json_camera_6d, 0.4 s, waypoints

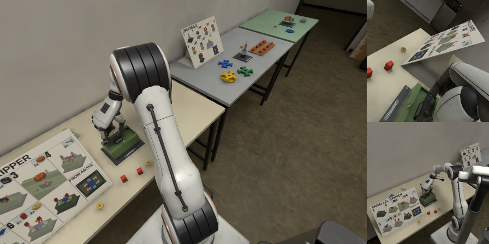R -317 69 826, 1 67 74, -64 57 -51, 18, tips 22 39 176, 21 94 177, 9 64 89, -15 61 79, -31 59 72. Base. Camera 756, 0 -67 -74
{"arm": {"position": [-0.317, 0.069, 0.826], "rotation": [0.768, 0.474, -0.431, -0.641, 0.573, -0.511], "gripper": 0.018, "thumb": [0.022, 0.039, 0.176], "index": [0.021, 0.094, 0.177], "middle": [0.009, 0.064, 0.089], "ring": [-0.015, 0.061, 0.079], "little": [-0.031, 0.059, 0.072]}, "base": [0.000, 0.000, 0.000]}

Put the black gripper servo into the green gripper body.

{"arm": {"position": [-0.318, 0.071, 0.828], "rotation": [0.765, 0.478, -0.432, -0.644, 0.579, -0.500], "gripper": 0.003, "thumb": [0.024, 0.063, 0.169], "index": [0.025, 0.072, 0.171], "middle": [0.009, 0.064, 0.089], "ring": [-0.015, 0.061, 0.079], "little": [-0.030, 0.059, 0.073]}, "base": [0.000, 0.000, 0.000]}
